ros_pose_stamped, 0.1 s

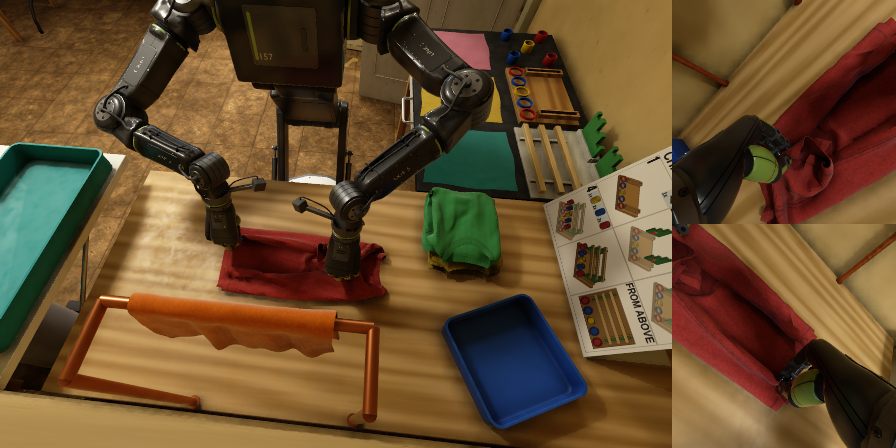R 456 -96 38, -33 -2 -94, 94 7 -33, 0, tips 9 45 122, 17 54 125, 3 57 126, -13 47 122, -27 49 109. L 518 170 56, -33 4 -94, -94 12 33, 0, tips 16 -46 121, 22 -58 125, 4 -54 125, -13 -51 122, -28 -53 109. Base. Camera 862 196 812, -51 -5 -86, -9 100 0
right_pose: {position: {x: 0.4564, y: -0.0959, z: 0.0383}, orientation: {x: -0.672, y: -0.721, z: 0.120, w: 0.117}}
right_gripper: {position: 0.0000}
right_thumb: {thumb_x: 0.0094, thumb_y: 0.0447, thumb_z: 0.1220}
right_index: {index_x: 0.0170, index_y: 0.0541, index_z: 0.1255}
right_middle: {middle_x: 0.0031, middle_y: 0.0566, middle_z: 0.1265}
right_ring: {ring_x: -0.0126, ring_y: 0.0474, ring_z: 0.1218}
right_little: {little_x: -0.0272, little_y: 0.0495, little_z: 0.1087}
left_pose: {position: {x: 0.5176, y: 0.1699, z: 0.0563}, orientation: {x: 0.653, y: -0.738, z: -0.127, w: 0.111}}
left_gripper: {position: 0.0000}
left_thumb: {thumb_x: 0.0159, thumb_y: -0.0461, thumb_z: 0.1214}
left_index: {index_x: 0.0224, index_y: -0.0577, index_z: 0.1252}
left_middle: {middle_x: 0.0040, middle_y: -0.0545, middle_z: 0.1245}
left_ring: {ring_x: -0.0127, ring_y: -0.0510, ring_z: 0.1217}
left_little: {little_x: -0.0280, little_y: -0.0533, little_z: 0.1091}
base: {forward: 0.0000, left: 0.0000, turn_left: 0.000}

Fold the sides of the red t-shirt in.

right_pose: {position: {x: 0.4601, y: -0.0960, z: 0.0323}, orientation: {x: -0.672, y: -0.720, z: 0.125, w: 0.117}}
right_thumb: {thumb_x: 0.0189, thumb_y: 0.0689, thumb_z: 0.1092}
right_index: {index_x: 0.0200, index_y: 0.0361, index_z: 0.1176}
right_middle: {middle_x: 0.0044, middle_y: 0.0448, middle_z: 0.1206}
right_ring: {ring_x: -0.0126, ring_y: 0.0473, ring_z: 0.1217}
right_little: {little_x: -0.0272, little_y: 0.0494, little_z: 0.1087}
left_pose: {position: {x: 0.5251, y: 0.1703, z: 0.0461}, orientation: {x: 0.653, y: -0.738, z: -0.127, w: 0.111}}
left_thumb: {thumb_x: 0.0184, thumb_y: -0.0667, thumb_z: 0.1109}
left_index: {index_x: 0.0202, index_y: -0.0410, index_z: 0.1182}
left_middle: {middle_x: 0.0046, middle_y: -0.0476, middle_z: 0.1213}
left_ring: {ring_x: -0.0127, ring_y: -0.0509, ring_z: 0.1217}
left_little: {little_x: -0.0280, little_y: -0.0532, little_z: 0.1091}
